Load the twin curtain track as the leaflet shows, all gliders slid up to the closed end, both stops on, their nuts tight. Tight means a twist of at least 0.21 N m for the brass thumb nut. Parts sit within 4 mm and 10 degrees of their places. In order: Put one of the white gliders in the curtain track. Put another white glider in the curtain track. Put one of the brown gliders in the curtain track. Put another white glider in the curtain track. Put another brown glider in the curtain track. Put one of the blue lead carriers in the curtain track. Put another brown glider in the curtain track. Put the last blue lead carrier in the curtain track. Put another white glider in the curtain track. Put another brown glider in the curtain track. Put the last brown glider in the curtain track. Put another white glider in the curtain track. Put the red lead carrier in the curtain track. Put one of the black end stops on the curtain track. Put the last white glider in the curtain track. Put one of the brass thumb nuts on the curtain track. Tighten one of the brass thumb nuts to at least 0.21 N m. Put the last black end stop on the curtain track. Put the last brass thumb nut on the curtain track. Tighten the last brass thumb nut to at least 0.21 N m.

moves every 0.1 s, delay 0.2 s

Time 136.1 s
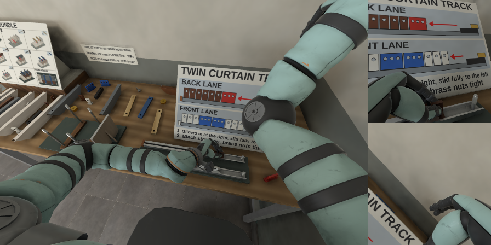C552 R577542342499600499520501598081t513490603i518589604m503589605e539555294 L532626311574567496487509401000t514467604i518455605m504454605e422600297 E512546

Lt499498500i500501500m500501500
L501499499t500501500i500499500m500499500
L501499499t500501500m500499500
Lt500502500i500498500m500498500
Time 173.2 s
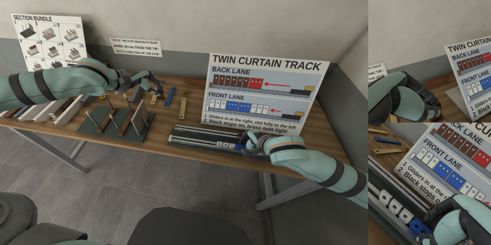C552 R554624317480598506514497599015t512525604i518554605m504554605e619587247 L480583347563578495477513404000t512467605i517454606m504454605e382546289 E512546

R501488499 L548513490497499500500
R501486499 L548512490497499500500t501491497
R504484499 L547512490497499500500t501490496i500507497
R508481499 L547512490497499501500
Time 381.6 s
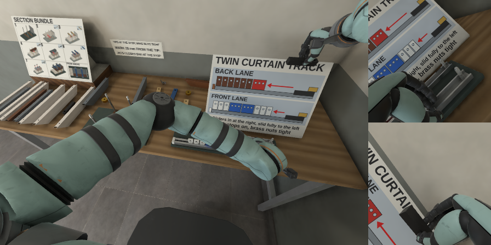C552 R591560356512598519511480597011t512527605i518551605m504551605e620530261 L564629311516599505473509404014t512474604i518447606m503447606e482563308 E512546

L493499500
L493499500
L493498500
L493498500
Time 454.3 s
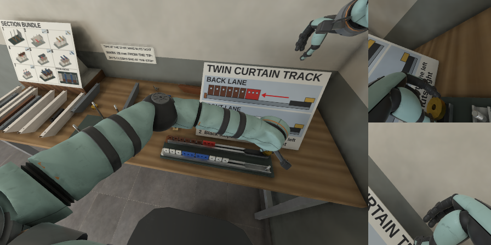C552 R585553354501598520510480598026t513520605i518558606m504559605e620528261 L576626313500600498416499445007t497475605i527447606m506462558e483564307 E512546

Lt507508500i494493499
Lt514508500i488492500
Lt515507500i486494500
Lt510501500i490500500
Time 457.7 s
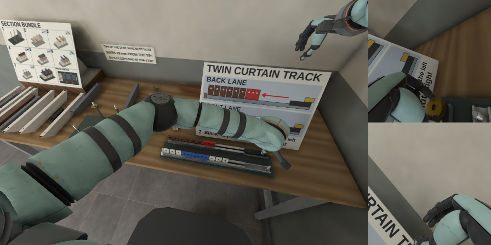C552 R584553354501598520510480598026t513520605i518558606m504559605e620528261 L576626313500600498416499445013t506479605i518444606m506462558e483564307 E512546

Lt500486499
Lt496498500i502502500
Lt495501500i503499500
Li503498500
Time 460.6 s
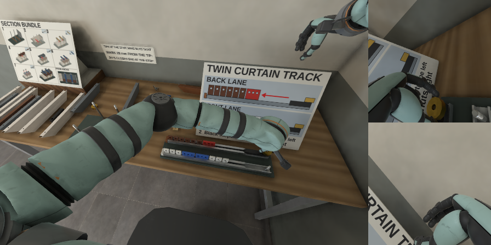C552 R584553354501598520510480598026t513520605i518558606m504559605e620528261 L576626313500600498416499445015t501480605i523442606m506462558e483564307 E512546

Lt503489498i499511498
Lt502488498i501512498
Lt499489498i502511498
Lt498490498i503511498
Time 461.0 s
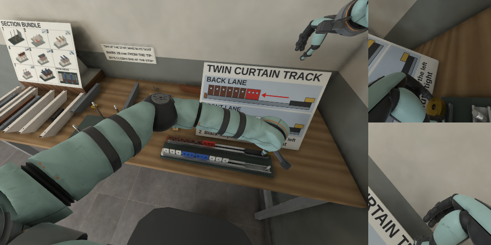C552 R585553354501598520510480598026t513520605i518558606m504559605e620528261 L576626313500600498416499445015t512480604i512442605m506462558e483564307 E512546

Lt497489498i504511497
Lt496488498i504512497
Lt496487498i504512497
Lt497486498i504513497
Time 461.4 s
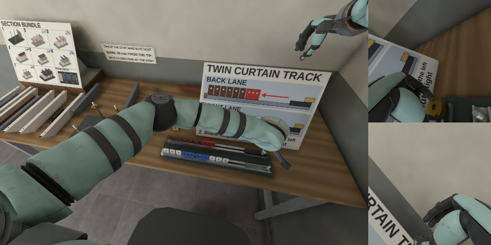C552 R584553354501598520510480598026t513520605i518558606m504559605e620528261 L576626313500600498416499445014t508480604i516443606m506462558e483564307 E512546

Lt498486499i503513497
Lt499486499i501513497
Li499513497
Lt496498500i503502500
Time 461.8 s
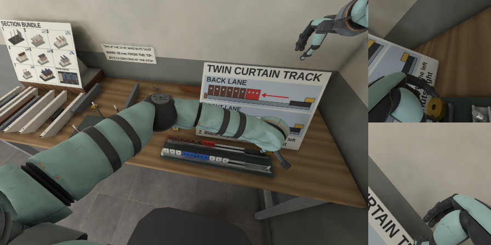C552 R585553354501598520510480598026t513520605i518558606m504559605e620528261 L576626313500600498416499445009t500476605i525447606m506462558e483564307 E512546

Lt495501500i503499500
Lt497503500i502497500
Lt503506500i498494500
Lt510508500i491492500
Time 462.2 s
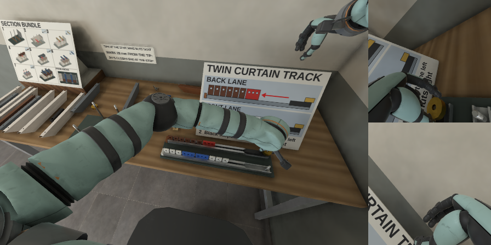C552 R585553354501598520510480598026t513520605i518558606m504559605e620528261 L576626313500600498416499445009t495476604i528447606m506462558e483564307 E512546

Lt515508500i486493500
Lt513504500i487497500
Lt508498499i492503499
Lt504491499i498509499
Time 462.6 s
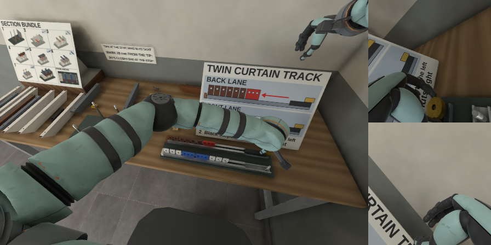C552 R584553354501598520510480598026t513520605i518558606m504559605e620528261 L576626313500600498416499445020t507483605i518439606m506462558e483564307 E512546

Lt502488498i501512498
Lt499489498i502512498
Lt498490498
Lt498489498i503511497
Lt497488498i504511497
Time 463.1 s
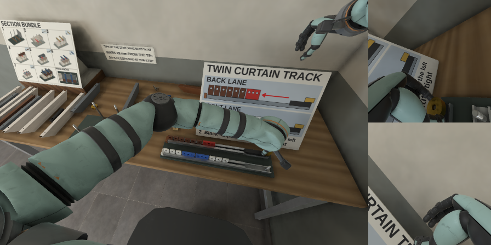C552 R585553354501598520510480598026t513520605i518558606m504559605e620528261 L576626313500600498416499445015t511480605i513443606m506462558e483564307 E512546

Lt496487498i505512497
Lt496486498i504513497
Lt497486499i503513497
Lt499486499i501514497
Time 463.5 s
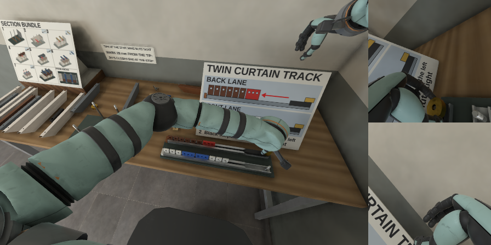C552 R584553354501598520510480598026t513520605i518558606m504559605e620528261 L576626313500600498416499445014t507480605i518443606m506462558e483564307 E512546

Lt500486499
Lt497497500i503503500
Lt496500499i504500499
Lt496502499i503499499
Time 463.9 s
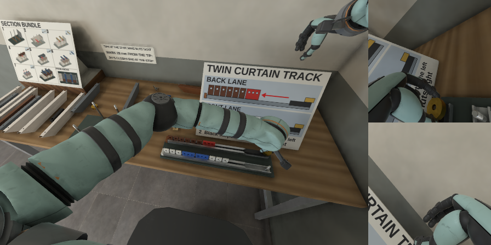C552 R585553354501598520510480598026t513520605i518558606m504559605e620528261 L576626313500600498416499445008t499475605i525447606m506462558e483564307 E512546

Lt500504500i500496500
Lt506507500i493493500
Lt513508500i487492500
Lt515506500i486494500
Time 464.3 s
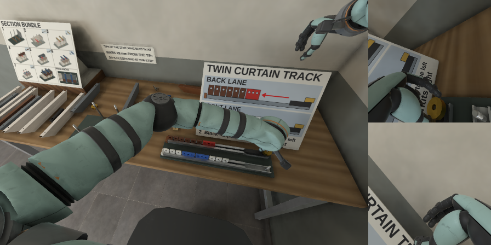C552 R584553354501598520510480598026t513520605i518558606m504559605e620528261 L576626313500600498416499445011t496477604i528445605m506462558e483564307 E512546

Lt511501500i491500500
Lt506494499i496507499
Lt502489498i499512498
Lt499488498i501512498
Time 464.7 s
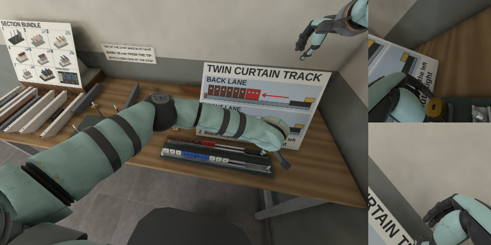C552 R584553354501598520510480598026t513520605i518558606m504559605e620528261 L576626313500600498416499445020t510483605i514439605m506462558e483564307 E512546

hold
Lt498489498i503511497
Lt497489498i504511497
Lt496488498i505512497
Lt496487498i505512497
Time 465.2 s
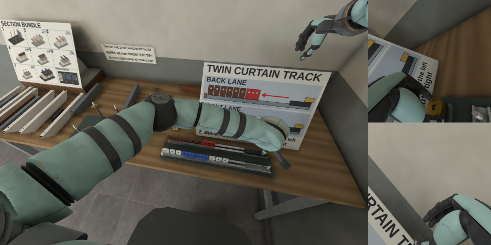C552 R584553354501598520510480598026t513520605i518558606m504559605e620528261 L576626313500600498416499445015t510480605i514443605m506462558e483564307 E512546

Lt497486498i504513497
Lt498486499i502513497
L499499499t499486499i500513497
Lt496496500i503504500
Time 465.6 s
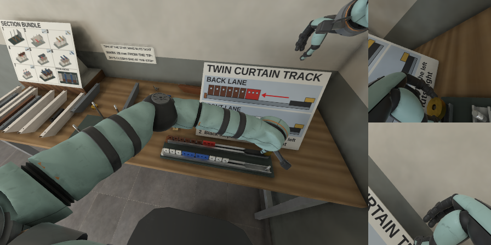C552 R584553354501598520510480598026t513520605i518558606m504559605e620528261 L576626313500600498416499445012t504478604i521445606m506462558e483564307 E512546

Lt496499500i504501500
Lt496501500i504499500
Lt498502500i501497500
Lt504506500i496494500
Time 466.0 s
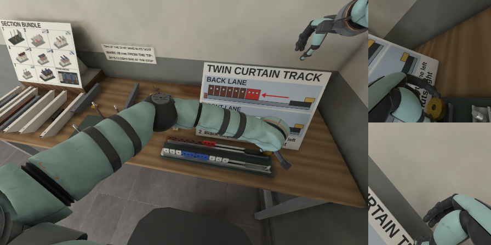C552 R585553354501598520510480598026t513520605i518558606m504559605e620528261 L576626313500600498416499445008t497476605i528448606m506462558e483564307 E512546

Lt511508500i489492500
Lt515507500i486493500
Lt512504499i488498499
Lt507497499i494504499
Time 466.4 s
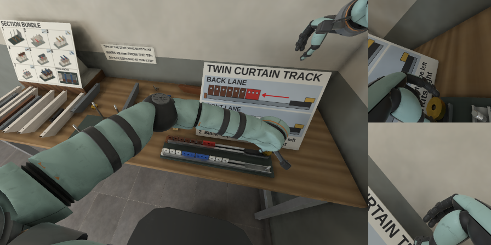C552 R584553354501598520510480598026t513520605i518558606m504559605e620528261 L576626313500600498416499445015t500480605i524442606m506462558e483564307 E512546

Lt503491499i498510499
Lt502488498i501512498
Lt499489498i501511498
Lt498490498i502511497
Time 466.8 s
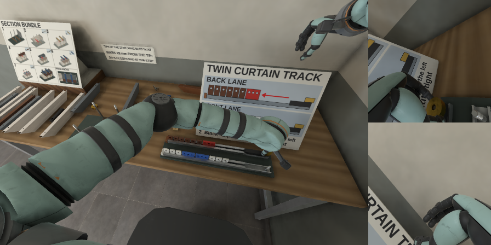C552 R585553354501598520510480598026t513520605i518558606m504559605e620528261 L576626313500600498416499445016t512481604i513442605m506462558e483564307 E512546

Lt498489498i503511497
Lt497489498
Lt497488498i504511497
Lt497488498i504512497
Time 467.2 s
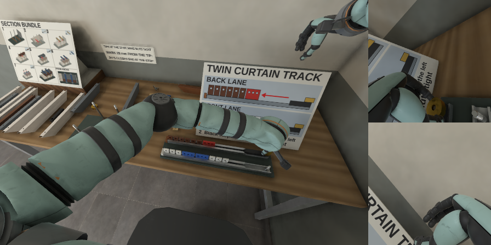C552 R584553354501598520510480598026t513520605i518558606m504559605e620528261 L576626313500600498416499445015t509480604i515443605m506462558e483564307 E512546

Lt497487498
Li502512497
Lt500487498i500512497
Lt497499500i503501500
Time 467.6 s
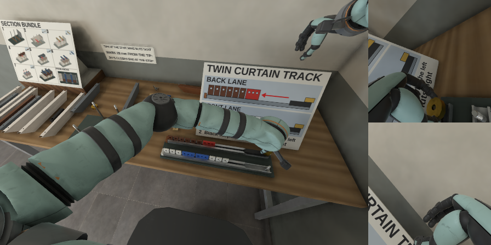C552 R584553354501598520510480598026t513520605i518558606m504559605e620528261 L576626313500600498416499445012t504478604i520445605m506462558e483564307 E512546

Lt496502500i503498500
Lt497503500i502497500
Lt502504500i499496500
Lt507505500i494495500
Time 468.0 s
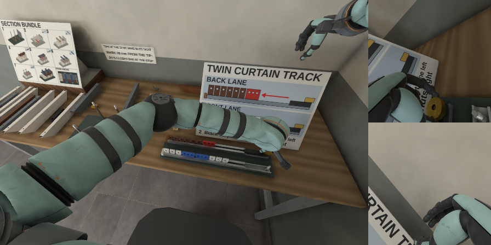C552 R584553354501598520510480598026t513520605i518558606m504559605e620528261 L576626313500600498416499445013t499479604i524444606m506462558e483564307 E512546

Lt511505500i490496500
Lt511503500i490497500
Lt507498500i494502500
Lt503492499i497508499
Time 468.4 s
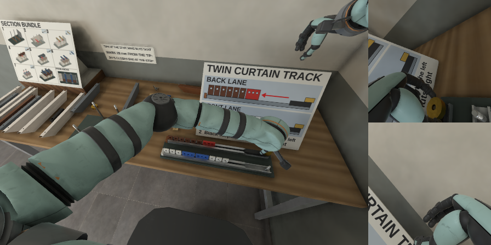C552 R584553354501598520510480598026t513520605i518558606m504559605e620528261 L576626313500600498416499445021t509484604i516439606m506462558e483564307 E512546

Lt501488499i500513498
Lt499489498i501512497
hold
Lt498490498
Li502510498
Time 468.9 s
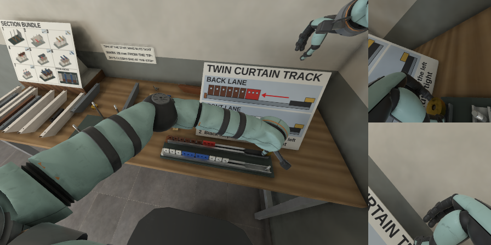C552 R585553354501598520510480598026t513520605i518558606m504559605e620528261 L576626313500600498416499445015t512480605i512443605m506462558e483564307 E512546

Li503511498
Lt498489498
hold
Li502511497
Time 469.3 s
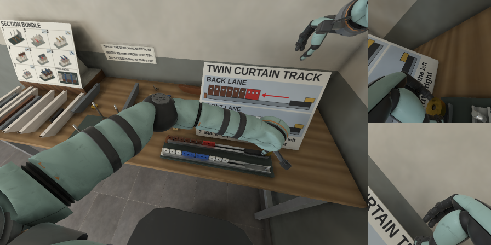C552 R584553354501598520510480598026t513520605i518558606m504559605e620528261 L576626313500600498416499445015t510480605i514443606m506462558e483564307 E512546

Lt499489498
Lt499500500i501501499
Lt499503500i501497500
Lt499504500i501496500
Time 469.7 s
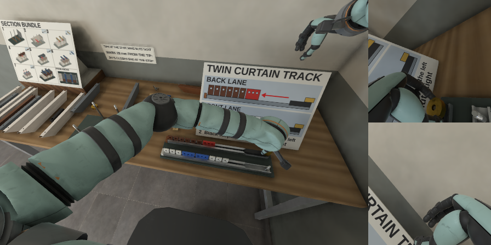C552 R584553354501598520510480598026t513520605i518558606m504559605e620528261 L576626313500600498416499445014t508480605i516443606m506462558e483564307 E512546

Lt500503500i500497500
Lt502502500i498498500
Lt504502500i497499500
Lt505501500i496499500
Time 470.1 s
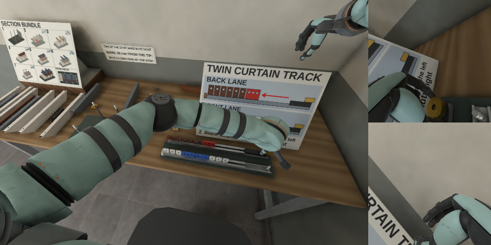C552 R584553354501598520510480598026t513520605i518558606m504559605e620528261 L576626313500600498416499445020t507484605i517439606m506462558e483564307 E512546

Lt503499500i497502500
Lt502493499i499506499
Lt501488498i500511498
Lt501487498i501512498
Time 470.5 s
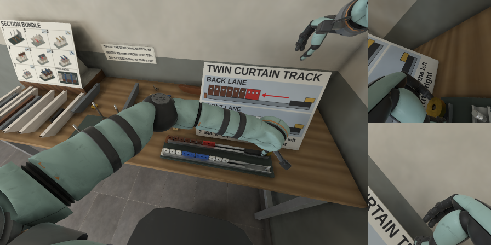C552 R585553354501598520510480598026t513520605i518558606m504559605e620528261 L576626313500600498416499445020t512484605i513440606m506462558e483564307 E512546

Lt498489498
Li502511498
hold
hold
hold
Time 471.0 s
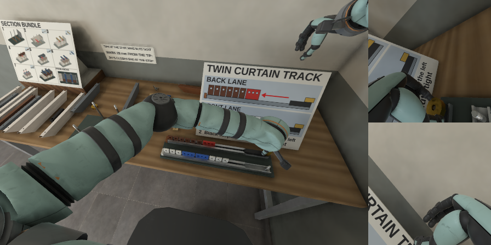C552 R584553354501598520510480598026t513520605i518558606m504559605e620528261 L576626313500600498416499445015t511480604i513443606m506462558e483564307 E512546

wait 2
Lt499490498i502511497
hold
Lt501493499i501507498
Lt500499500i500500499
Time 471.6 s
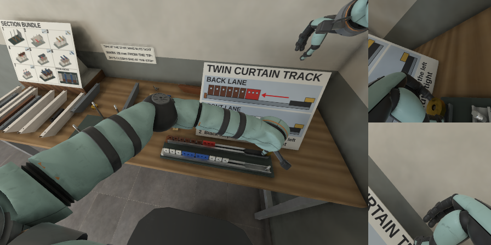C552 R584553354501598520510480598026t513520605i518558606m504559605e620528261 L576626313500600498416499445015t511480604i513443606m506462558e483564307 E512546

Lt499504500i500496500
Lt499504500i500496500
Lt501503500
Li499499500
Lt502501500
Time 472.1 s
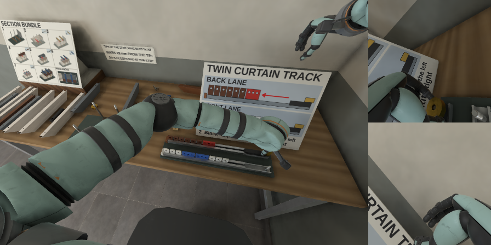C552 R584553354501598520510480598026t513520605i518558606m504559605e620528261 L576626313500600498416499445019t510483605i514440605m506462558e483564307 E512546

Lt499500500i501500500
Lt501500500i500499500m500501502
Li499499500m500501504
Lm500501504
Lt501494500i499505500
hold
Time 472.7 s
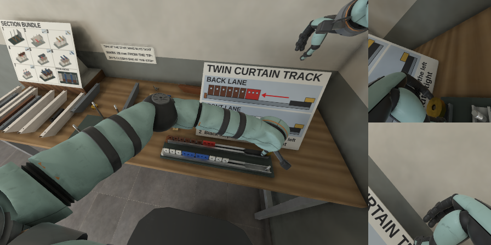C552 R585553354501598520510480598026t513520605i518558606m504559605e620528261 L576626313500600498416499445021t512485605i513438605m506464561e483564307 E512546

Lt500494500i500506500
Lt500499500i500502500
Lt501495499i501506499
Lt501490498i501510498m500500498
Li501511497m500500497
Lt501488497i501511497
Li502511497m500500497
Lm500500497
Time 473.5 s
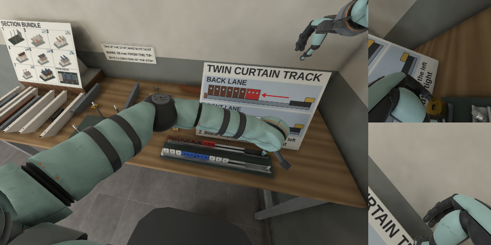C552 R584553354501598520510480598026t513520605i518558606m504559605e620528261 L576626313500600498416499445015t512481605i512443605m506464559e483564307 E512546

hold
Lm500500497
hold
hold
Lm500499498
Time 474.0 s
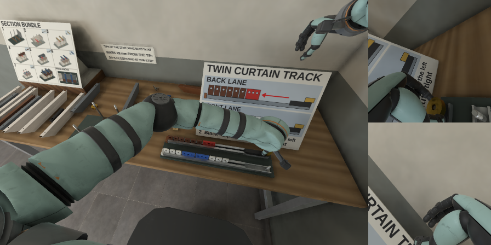C552 R584553354501598520510480598026t513520605i518558606m504559605e620528261 L576626313500600498416499445015t512480604i513443605m506464555e483564307 E512546

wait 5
Lt501494499i501506499m500500501
Lt500504500i500496500m500500502
Lt500505500i500495500
Lm500500502
Lt501502500i499498500m500500502
Lt502501500m500500502
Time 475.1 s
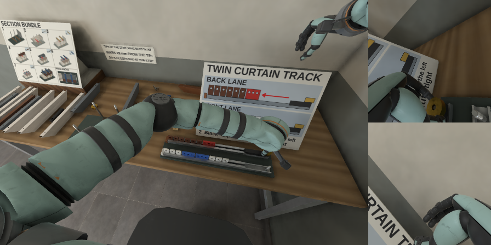C552 R585553354501598520510480598026t513520605i518558606m504559605e620528261 L576626313500600498416499445019t512483604i513440605m506463555e483564307 E512546

Lt502499500i499501500m500500502
Lt501495500i500505500
Lt500489499i501511499
Lt500486498i502514498m500500501
Lt497488497i502513497
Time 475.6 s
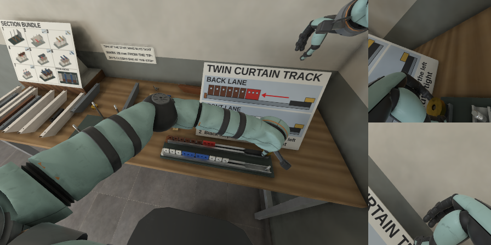C552 R584553354501598520510480598026t513520605i518558606m504559605e620528261 L576626313500600498416499445017t514482604i512441606m506463558e483564307 E512546

hold
Lt497488498i503512497
Lt496487498i504512497
Lt495486498i505513497
Lt495485498i504513497
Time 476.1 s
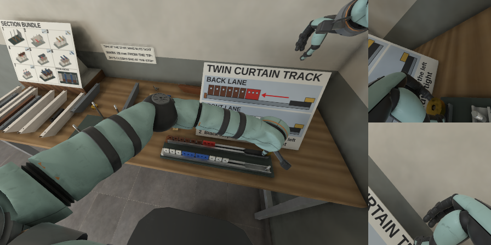C552 R584553354501598520510480598026t513520605i518558606m504559605e620528261 L576626313500600498416499445015t511481605i514443606m506463558e483564307 E512546

Lt496484498i503514497
Lt498484498i502514496m500500501
Li500514496
Lt497498500i504502500
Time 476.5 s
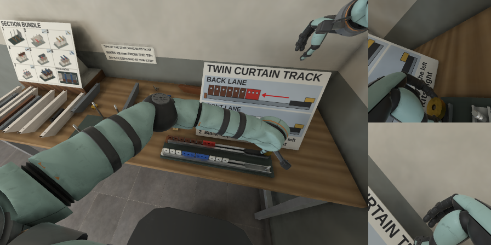C552 R585553354501598520510480598026t513520605i518558606m504559605e620528261 L576626313500600498416499445011t503478605i522445606m506463559e484564307 E512546

Lt496501500i504499500
Lt496502500i504498500
Lt500504500i499496500
Lt508506500i493493500
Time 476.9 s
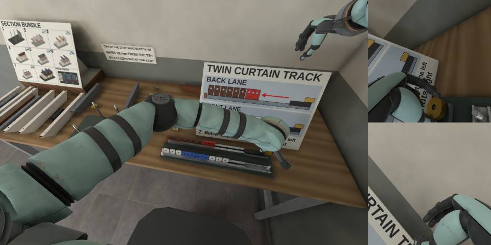C552 R585553354501598520510480598026t513520605i518558606m504559605e620528261 L576626313500600498416499445009t497477605i527447606m506463559e483564307 E512546

L498499499t514507500i486493500
Lt515506500i486495500
Lt510500499i491501499
L499498499t505493499i497508499
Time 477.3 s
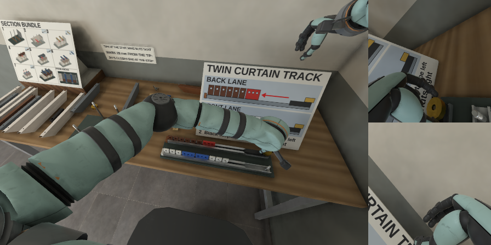C552 R585553354501598520510480598026t513520605i518558606m504559605e620528261 L576626313500600498416499445019t506483605i518439606m506463559e483564307 E512546

Lt502487498i501513498
Lt499488498i502513498
Lt498489497
Lt497489497i502512497
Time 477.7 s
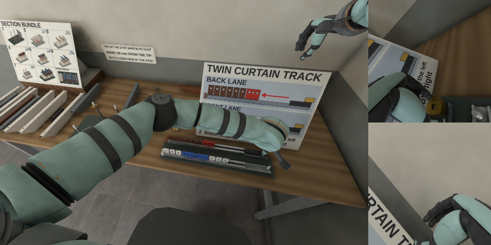C552 R584553354501598520510480598026t513520605i518558606m504559605e620528261 L576626313500600498416499445015t513480605i513442606m506463559e483564307 E512546

Lt497488498i503512497
Lt496487498i504513497
Lt496486498i505513497
Lt496485498i504514497
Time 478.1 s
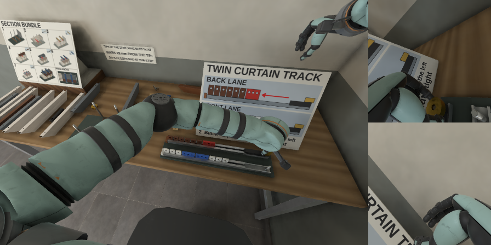C552 R584553354501598520510480598026t513520605i518558606m504559605e620528261 L576626313500600498416499445014t509480605i516443606m506463559e483564307 E512546

Lt498485498i503514496
Lt499485498i500514496
Lt496497500i503503500
Lt496500500i504500500
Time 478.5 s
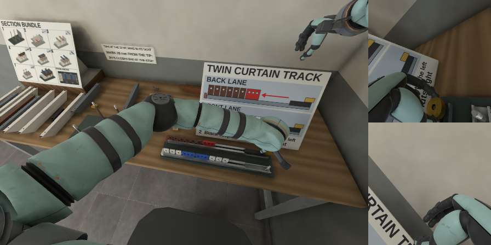C552 R585553354501598520510480598026t513520605i518558606m504559605e620528261 L576626313500600498416499445010t502477605i524446606m506463559e483564307 E512546

Lt496502500i505498500
Lt499503500i502497500
Lt504506500i495494500
Lt512507500i488493500
